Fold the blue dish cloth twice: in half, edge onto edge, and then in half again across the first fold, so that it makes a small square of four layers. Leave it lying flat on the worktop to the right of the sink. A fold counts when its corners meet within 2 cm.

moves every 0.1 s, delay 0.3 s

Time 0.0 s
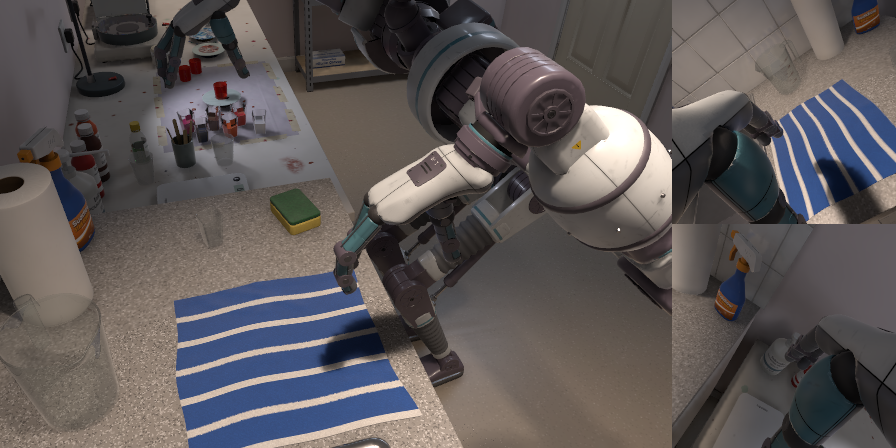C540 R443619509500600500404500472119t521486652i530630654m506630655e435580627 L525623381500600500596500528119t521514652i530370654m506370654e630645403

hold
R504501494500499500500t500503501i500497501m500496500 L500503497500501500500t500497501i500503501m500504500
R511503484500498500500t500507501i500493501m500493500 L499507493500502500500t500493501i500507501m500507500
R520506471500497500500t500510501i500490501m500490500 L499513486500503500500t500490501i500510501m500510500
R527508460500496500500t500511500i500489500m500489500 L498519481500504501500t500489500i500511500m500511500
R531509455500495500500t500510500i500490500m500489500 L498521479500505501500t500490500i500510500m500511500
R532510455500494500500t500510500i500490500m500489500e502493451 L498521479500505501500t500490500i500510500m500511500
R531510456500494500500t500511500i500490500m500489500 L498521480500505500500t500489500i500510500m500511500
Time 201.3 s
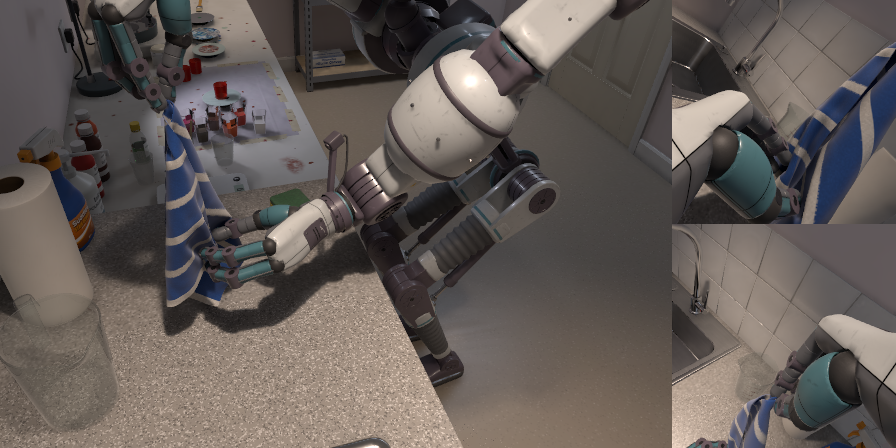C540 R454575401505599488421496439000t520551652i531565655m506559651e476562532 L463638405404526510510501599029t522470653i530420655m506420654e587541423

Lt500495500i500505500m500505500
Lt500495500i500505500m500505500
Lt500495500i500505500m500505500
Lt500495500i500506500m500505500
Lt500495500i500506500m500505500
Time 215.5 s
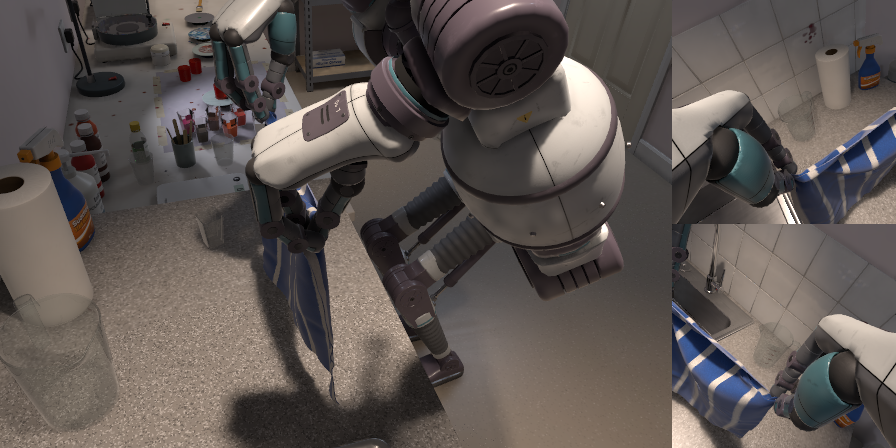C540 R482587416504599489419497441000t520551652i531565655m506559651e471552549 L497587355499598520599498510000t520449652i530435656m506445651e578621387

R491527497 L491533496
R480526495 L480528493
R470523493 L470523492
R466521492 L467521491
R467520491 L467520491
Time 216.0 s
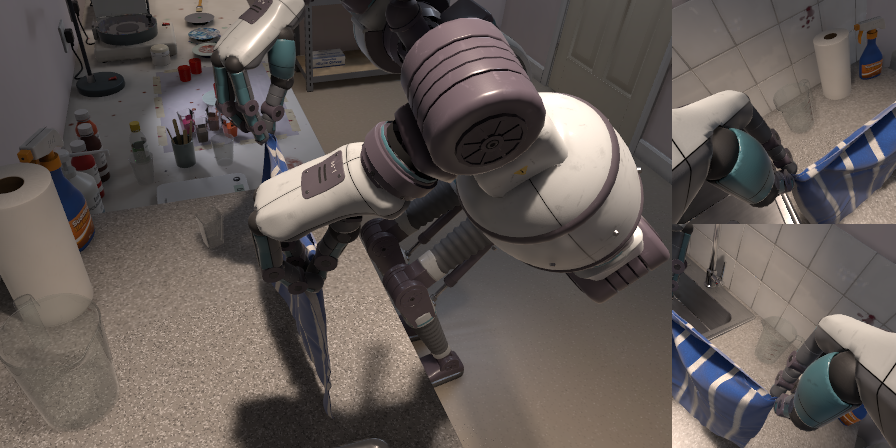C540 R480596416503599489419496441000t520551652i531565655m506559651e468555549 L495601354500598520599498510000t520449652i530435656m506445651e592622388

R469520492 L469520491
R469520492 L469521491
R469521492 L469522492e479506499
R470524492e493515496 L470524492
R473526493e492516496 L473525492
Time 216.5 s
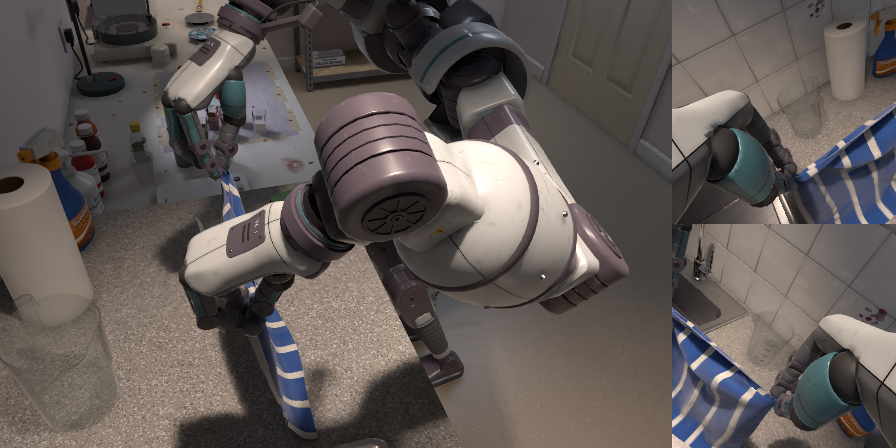C540 R464607411504599490419497441000t520551652i531565655m506559651e462563547 L479612349500598521599498510000t520449652i530435656m506445651e581627387

R475526493e487526495 L474527493
R475528494e485532494 L475528493
R474530494e488528495 L474529493
R475529494 L475528493
R480523494 L480523495
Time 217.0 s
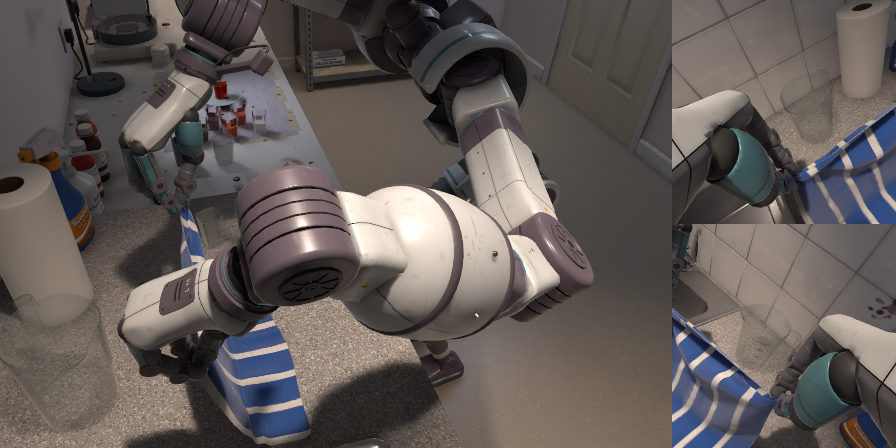C540 R449620407504599490419497441000t520551652i531565655m506559651e457574544 L464625345500598521599498510000t520449652i530435656m506445651e570630386

R487517496 L488517496
R503512501 L503512501
R518510505 L518509504
R530511508 L531510508
R536517510 L536513509
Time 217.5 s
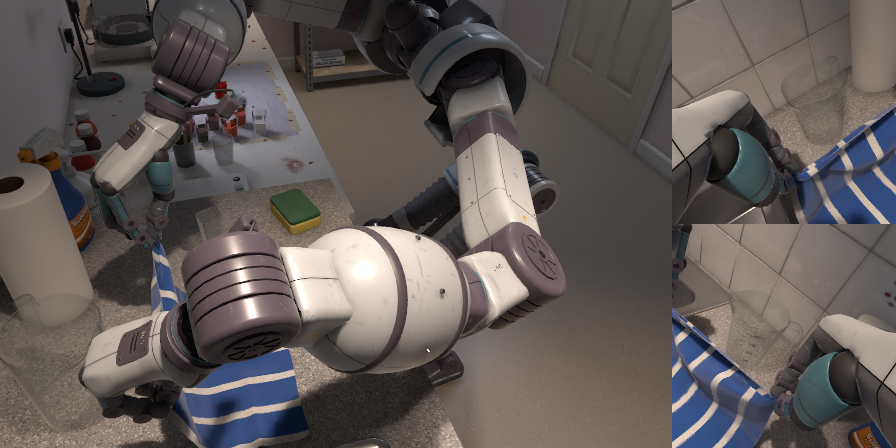C540 R439633404504599490419497441000t520551652i531565655m506559651e453585542 L454638342500598521599498510000t520449652i530435656m506445651e563635387

R537523510501500500500e493512503 L528511508
R534526509e492519500 L517509505
R530529508e494516500 L515514505
R527528507 L522521505
R523523505 L523520505
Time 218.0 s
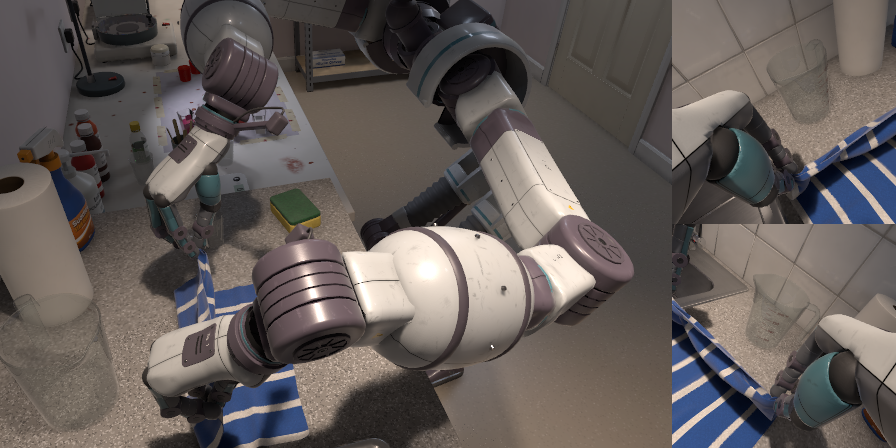C540 R455641409503599489419496441000t520551652i531565655m506559651e451585545 L468643346499598520599499510000t520449652i530435656m506445651e583632387

R515517504 L516515504
R505510502 L506510502
R500505500
L499501500500500500500
hold
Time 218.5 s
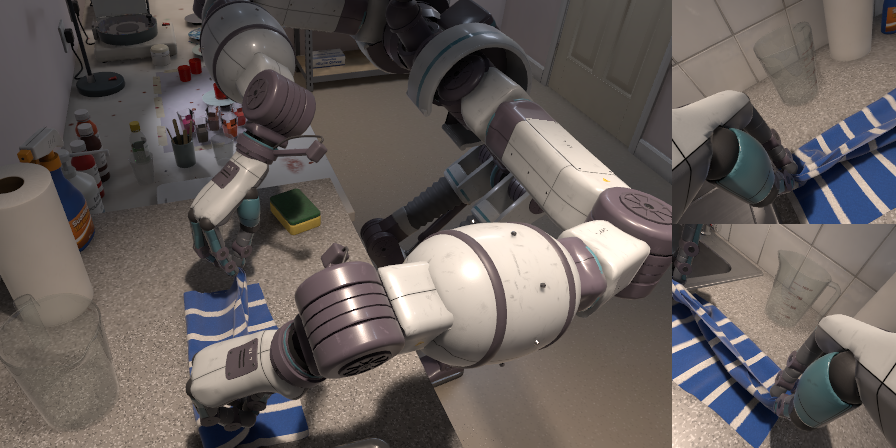C540 R467653412504599489419497441000t520551652i531565655m506559651e449591544 L477652349500598521599498510000t520449652i530435656m506445651e599622389

L501499500
hold
hold
R499500500
hold
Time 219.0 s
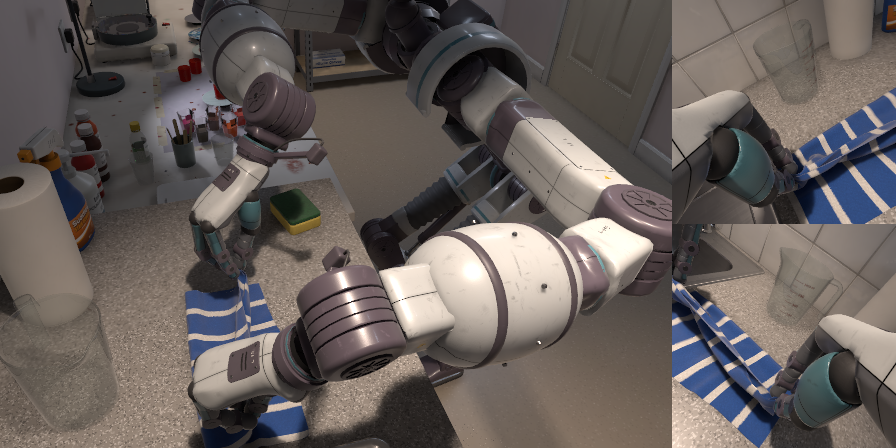C540 R467653412504599490419497441000t520551652i531565655m506559651e449591544 L477653349499598521599498510000t520449652i530435656m506445651e600621390

R500499501
hold
hold
hold
hold
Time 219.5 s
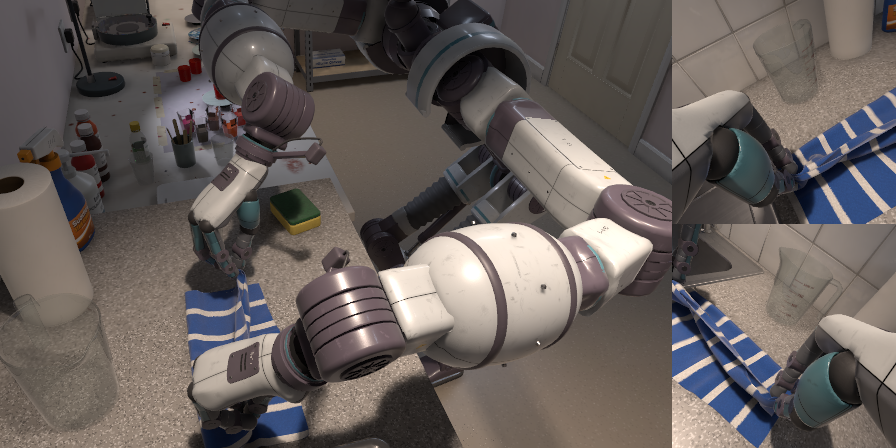C540 R466653412504599490419497441000t520551652i531565655m506559651e449591544 L477653349499598521599498510000t520449652i530435656m506445651e600621390

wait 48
R493494498 L496496499
R486486496 L492491498
R477478494 L487487497
R472474493 L483484495
R469473492 L479481495
R468474492 L476480494
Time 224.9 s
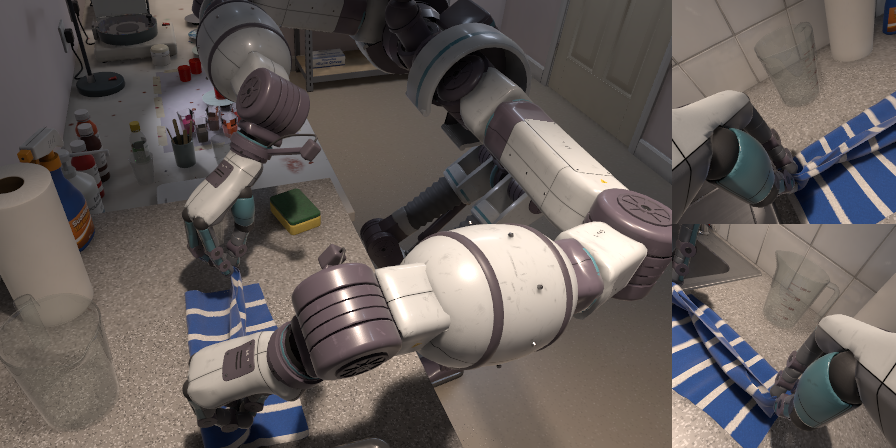C540 R464650411504599490419497441000t520551652i531565655m506559651e449591544 L475651348499598521599498510000t520449652i530435656m506445651e598623389

R466480491 L472483492
R463487491 L469489491e449513500
R461500490 L466500491500500499500e454507502
R462509491 L467509492
R470514492 L476511494
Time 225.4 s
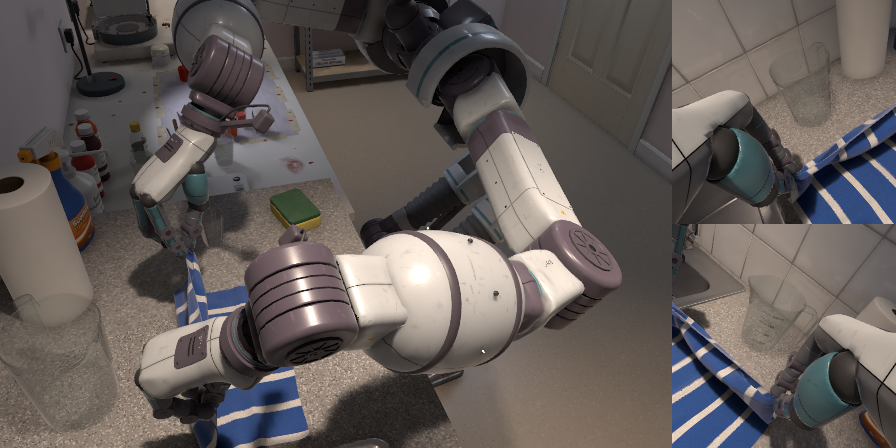C540 R448638407504599490419498441000t520551652i531565655m506559651e450589543 L464642345499598521599499510000t520449652i530435656m506445651e578635387

R481512495 L488507497
R499506499 L502502500
R514499504 L512498503
R525496507 L523497506
R531498509 L530499508
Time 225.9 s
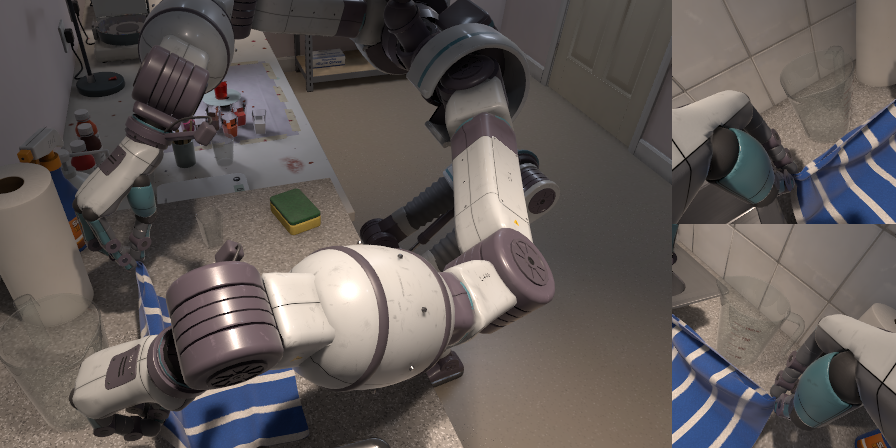C540 R431641402505599490419498441000t520551652i531565655m506559651e451594540 L450644341500598522599498510000t520449652i530435656m506445651e560638388

R534503509 L533503508
R534507509 L531507508
R532512508 L528511507i498527488
R530517507 L526514507
R528521507 L524516507
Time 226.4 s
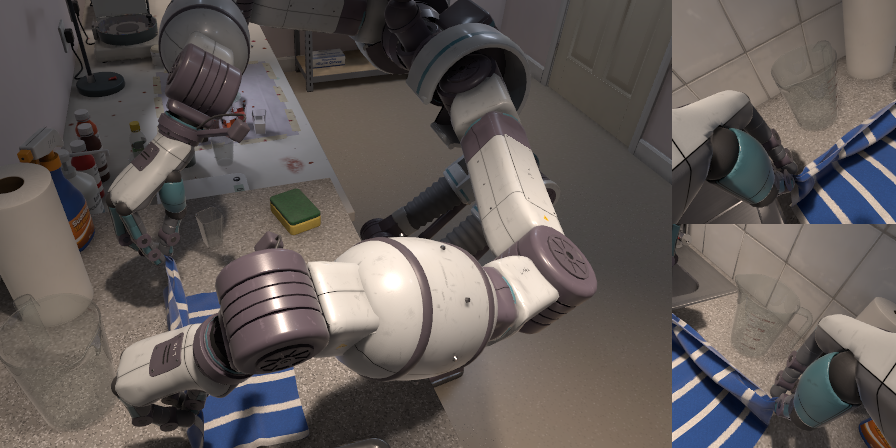C540 R443641406503599489419496441000t520551652i531565655m506559651e449591543 L462644344500598520599498510000t520449652i530435656m506445651e576636387

R526522507 L522518506500500501500
R523522507 L520518505
R520520506 L518517504
R515517504e498509498 L513514503
R510513502e497513498 L508509501
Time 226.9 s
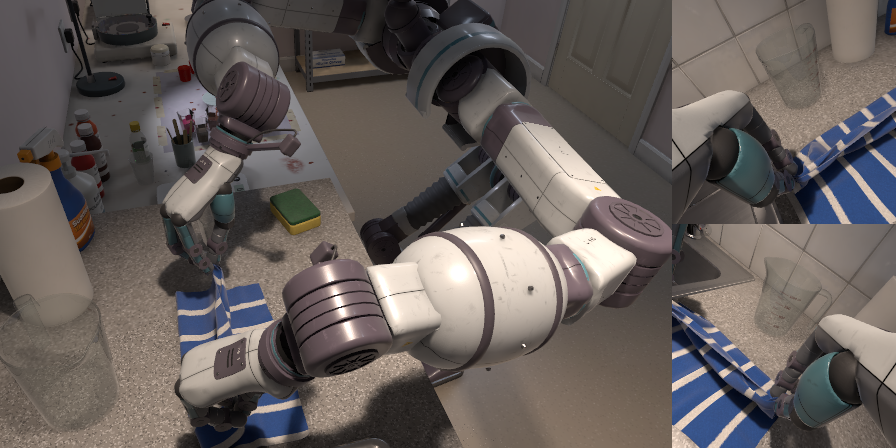C540 R459650410504599489419497441000t520551652i531565655m506559651e448591544 L475652348500598520599498510000t520449652i530435656m506445651e598623389

R506508501
L501502500
hold
hold
hold
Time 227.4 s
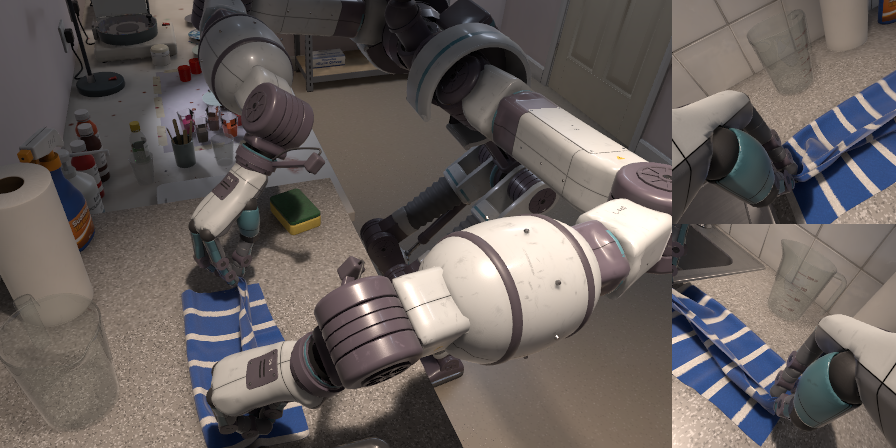C540 R466658412504599490419497441000t520551652i531565655m506559651e447596544 L481658350499598520599499510000t520449652i530435656m506445651e606613392

L500500500
hold
hold
hold
L500500500
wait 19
R494493498 L495497499
R486485496 L488493497
R478477494 L481490495
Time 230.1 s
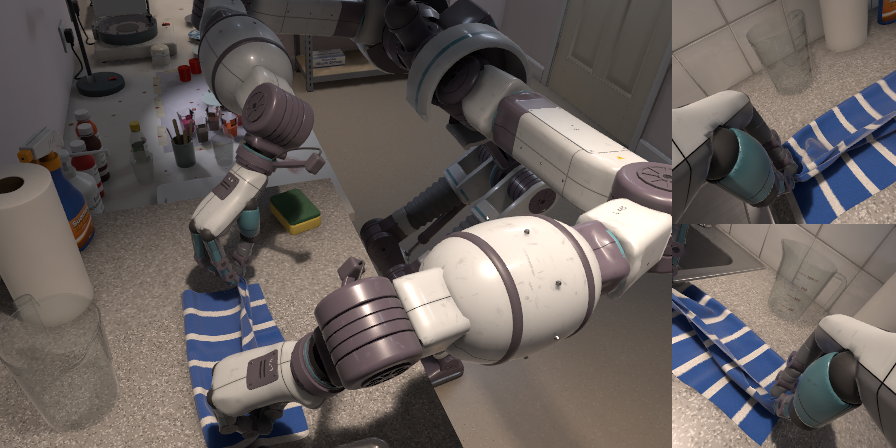C540 R466657412504599490419497441000t520551652i531565655m506559651e447596544 L481658350499598521599499510000t520449652i530435656m506445651e606613392

R474473493 L477487494
R471471492 L473485493
R470472491 L471485492e450540493
R467477490 L470488492500500499500e448531496
R464483490 L469493493
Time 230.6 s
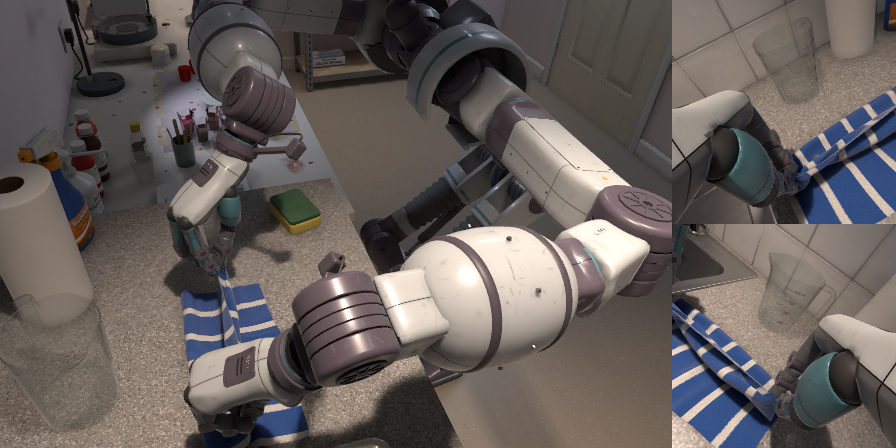C540 R458649410504599490419497441000t520551652i531565655m506559651e448593544 L474654348499598521599499510000t520449652i530435656m506445651e598623389

R461494490 L468503493
R462503490 L469511493
R469509491 L476512494
R480509494 L486509496
R497504500 L498502499
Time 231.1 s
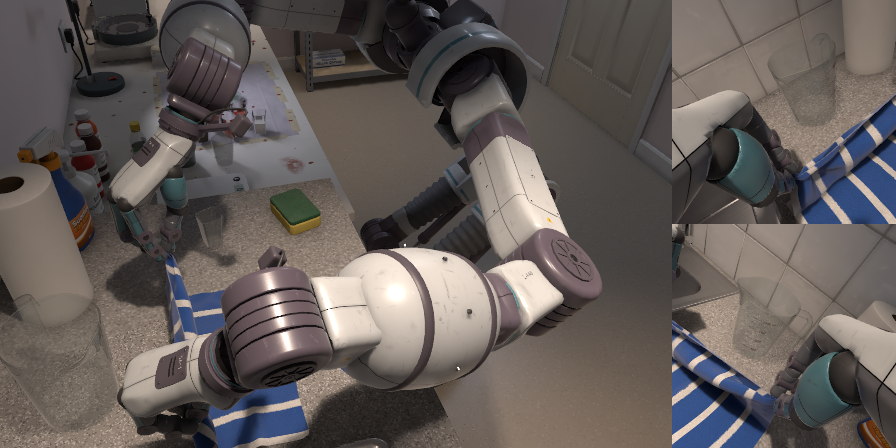C540 R440638405504599490419498441000t520551652i531565655m506559651e450593541 L459649344499598521599498510000t520449652i530435656m506445651e573639387

R513499504 L507499502
R525498507 L516497505
R532500508 L522498506
R534505509 L524501506
R533509508 L522504505
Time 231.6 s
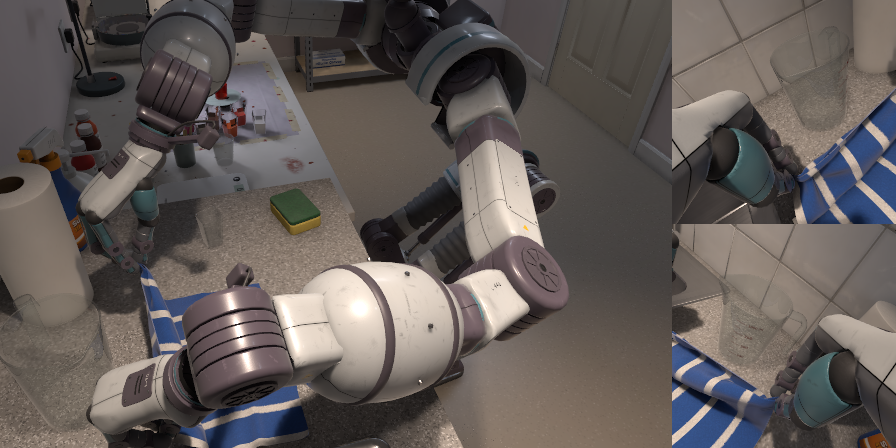C540 R433641402504599490419497441000t520551652i531565655m506559651e450596540 L453652342500598521599498510000t520449652i530435656m506445651e566641388

R531515509 L518507505
R529519508 L516509504
R527522508 L514511504
R526523507 L514512503
R523522506 L513513503
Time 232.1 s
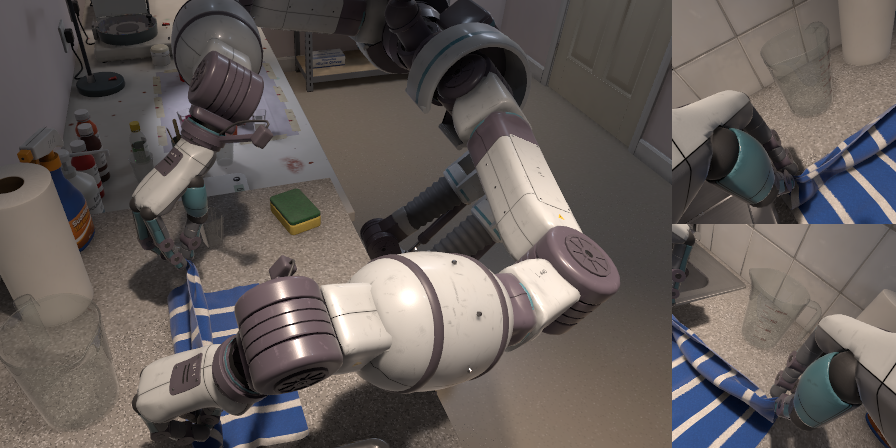C540 R450644407503599489419496441000t520551652i531565655m506559651e448593544 L464654345500598520599498511000t520449652i530435656m506445651e582636387

R519521505 L513512503
R514517504 L509509502
R510513503 L505505500
R505507502
L500501500
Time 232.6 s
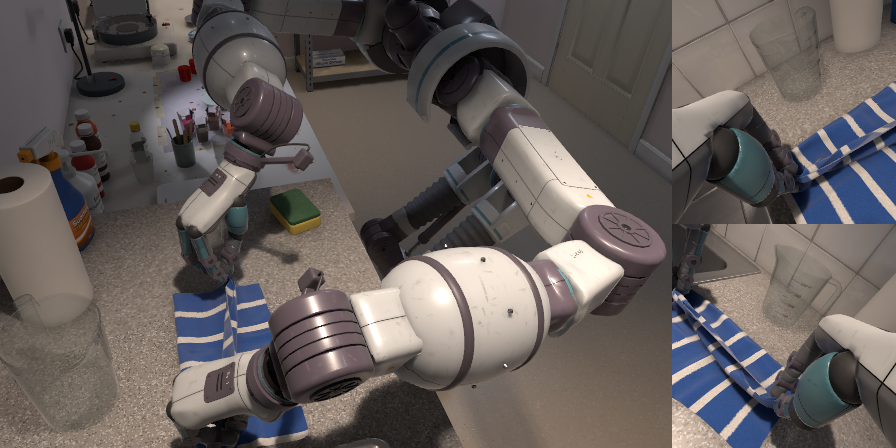C540 R463656411504599489419497441000t520551652i531565655m506559651e447596544 L471660347500598521599498510000t520449652i530435656m506445651e595627388

hold
hold
R500500500 L500500500
hold
hold
R498493499 L500495500
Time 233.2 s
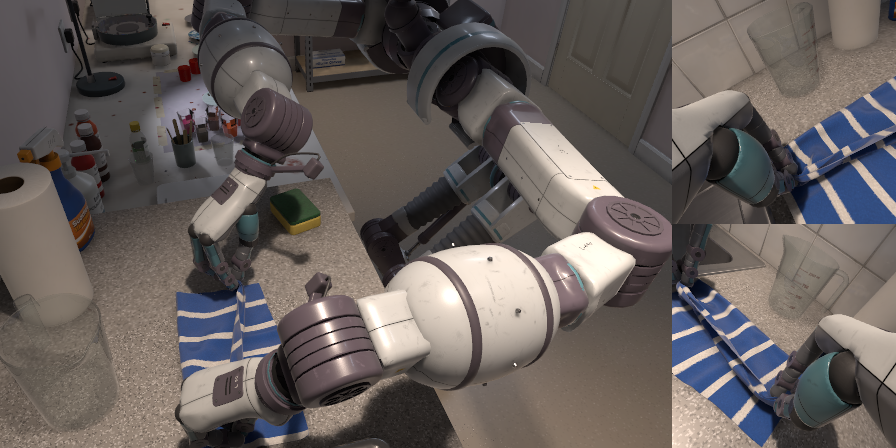C540 R465659412504599490419497441000t520551652i531565655m506559651e447597544 L472662348500598521599498510000t520449652i530435656m506445651e597625389

R495483498 L499489500
R491471498 L498480500
R488462497 L498474499
R486457496 L497467499
R487457496 L496462499e477514497
R488457496 L494459499
R488457497 L494457499
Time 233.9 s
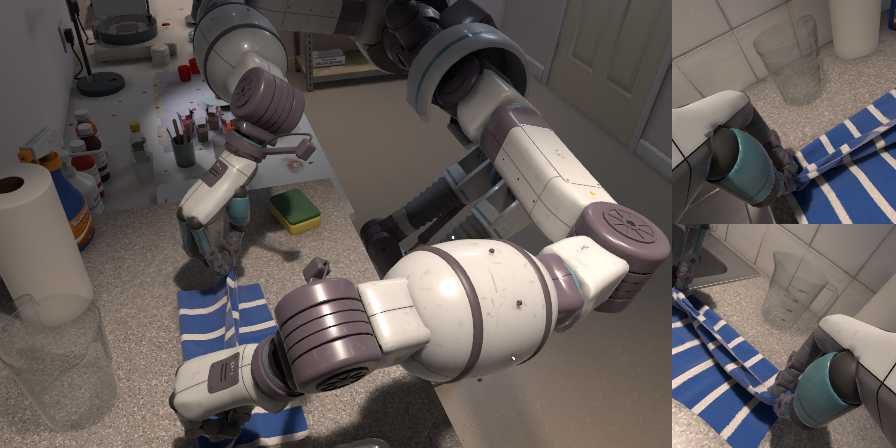C540 R462649411504599490419497441000t520551652i531565655m506559651e448592544 L472654347500598521599498510000t520449652i530435656m506445651e594628388

R488455497 L493459499
R489456497 L493461499
R490456497e512478498 L493461499
R490456498e516470500 L493459498
R492456498e516473500 L494458499
